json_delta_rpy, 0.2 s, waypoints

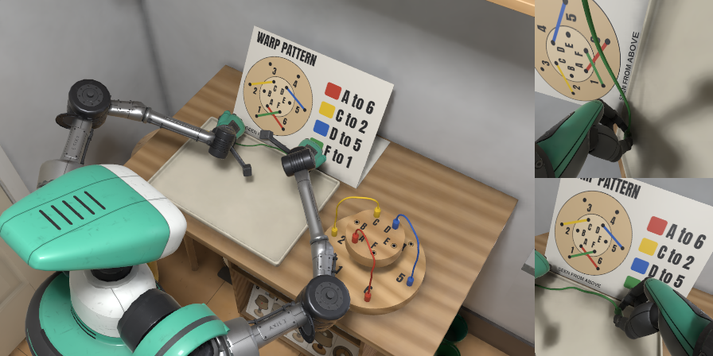R 643 66 72, -6 34 -94, 98 18 0, 1, tips 18 35 124, 18 58 125, 6 45 63, -11 43 56, -22 42 51. L 596 312 24, -7 65 -76, -99 -11 0, 2, tips 15 -35 124, 16 -60 125, 7 -44 63, -10 -42 56, -22 -41 51. Base. Camera -52 -639 1356, 38 45 -80, 72 -69 -5

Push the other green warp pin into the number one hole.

{"right": {"position": {"x": -0.1, "y": 0.1, "z": 3.7}, "rotation": {"roll": -0.6, "pitch": 0.1, "yaw": 0.0}, "grip": 0.00, "thumb": {"thumb_x": 2.1, "thumb_y": 22.7, "thumb_z": -9.8}, "index": {"index_x": 2.5, "index_y": -22.2, "index_z": -10.0}, "middle": {"middle_x": 0.0, "middle_y": 0.1, "middle_z": 0.0}, "ring": {"ring_x": -0.2, "ring_y": 0.2, "ring_z": -0.1}, "little": {"little_x": 1.1, "little_y": -0.7, "little_z": 0.8}}, "left": {"position": {"x": -0.5, "y": -0.1, "z": 7.8}, "grip": 0.00, "thumb": {"thumb_x": 0.9, "thumb_y": -8.2, "thumb_z": -3.0}, "index": {"index_x": 0.4, "index_y": 9.2, "index_z": -3.1}, "middle": {"middle_x": 0.0, "middle_y": 0.0, "middle_z": -0.2}, "ring": {"ring_x": -1.0, "ring_y": -0.9, "ring_z": -0.9}, "little": {"little_x": 0.6, "little_y": 0.7, "little_z": 0.5}}, "base": {"forward": 0.2, "left": 0.0, "turn_left": 0.0}}
